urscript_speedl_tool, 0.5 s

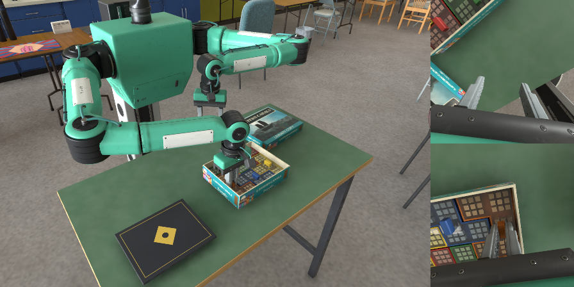R 53 635 670, 0 100 0, -79 0 -62, 11. L -16 559 910, 0 100 0, -99 0 13, 60. Base. Camera 681, 0 59 81, 100 0 0

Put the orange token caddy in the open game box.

speedl(in_tool([0.001, 0.000, 0.001, 0.00, 0.00, 0.00]), a=5) # right
rq_move(199) # right
speedl(in_tool([0.000, 0.000, 0.000, 0.00, 0.00, 0.00]), a=5) # left
rq_move(116) # left
set_base([0.000, 0.000, 0.000])
